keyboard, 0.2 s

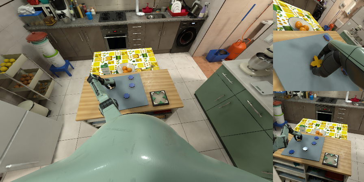R -276 814 589, 1 100 1, 81 -2 59, 27, tips 20 24 149, 20 88 150, 8 52 90, -13 48 80. Camera 847, 0 84 54, 100 0 0

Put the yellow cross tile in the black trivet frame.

> x15 thumb 0 7 0 index 1 -7 0
